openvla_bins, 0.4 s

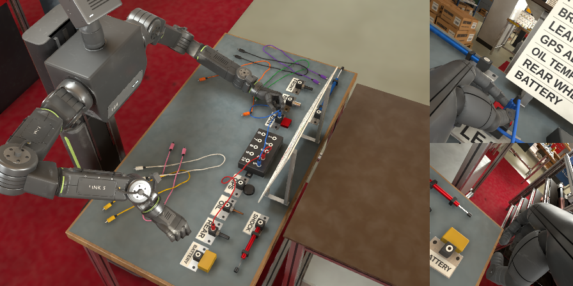R -107 251 1320, 3 62 78, 88 35 -31, 5, tips 15 26 91, 15 52 92, 5 37 62, -8 34 56, -18 32 50. L 243 -119 1797, 24 91 -33, -97 21 -13, 0, tips 15 -31 105, 14 -49 105, 6 -38 53, -9 -36 48, -18 -35 43. Base. Camera 1381, -3 -63 -78

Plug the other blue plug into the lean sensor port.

128 128 128 128 128 128 16 128 128 128 128 128 128 128 128 128 128 128 128 128 128 128 128 130 129 128 128 128 0 128 128 128 128 128 128 128 128 128 128 128 128 128 128 128 128 128 128
